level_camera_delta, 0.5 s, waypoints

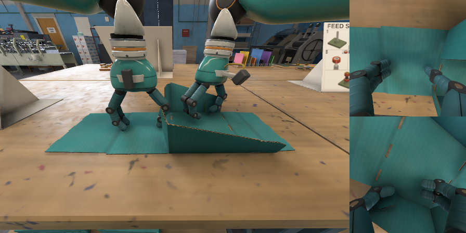R 81 170 283, -9 99 -6, -84 -10 -54, 48, tips 0 -33 129, 12 32 131, -12 32 131. L -83 169 240, -1 100 0, 100 1 1, 70, tips 0 44 144, 12 -43 145, -12 -43 145. Base. Head 0 32. Camera 1066, 0 53 85, 100 0 0

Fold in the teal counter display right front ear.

R530496485500495500499t500500501i500500500m500500500 L500510500499500499498t500501501i500502501m500503501 B500500500
